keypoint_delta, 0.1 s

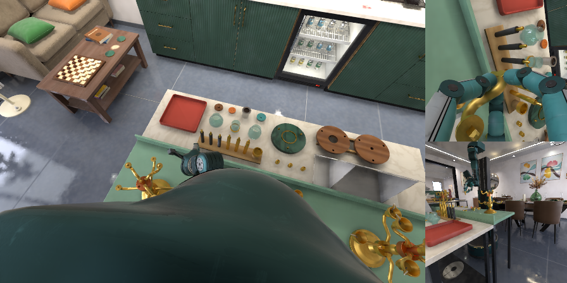R -63 714 303, 2 80 61, 86 -33 40, 8, tips 0 -8 153, 17 10 152, -8 5 153. Base. Camera 1719, 0 89 46, 100 0 0

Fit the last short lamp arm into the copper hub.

R487494500509495506495501499t500503499i497498499m505497497 B500500500
